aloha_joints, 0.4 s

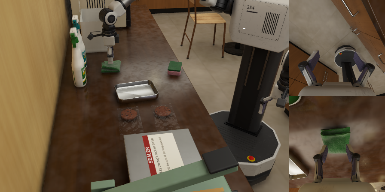R joints 120 35 57 -19 -60 31, 620 -574 919, 0 0 -100, -79 -62 0, 55. L joints 124 0 68 0 -56 0, 679 247 958, 0 0 -100, 0 -100 0, 96. Torso joints 634. Camera 1554 307 1556, -67 -48 -56, -59 81 1
[2.162, 0.000, 1.187, -0.001, -0.973, 0.000, 1.00, 2.092, 0.605, 0.994, -0.328, -1.039, 0.535, 0.57, 0.634]

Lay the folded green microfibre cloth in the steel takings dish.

[2.162, 0.000, 1.186, -0.001, -0.973, 0.000, 1.00, 2.072, 0.606, 0.989, -0.319, -1.024, 0.529, 0.57, 0.634]
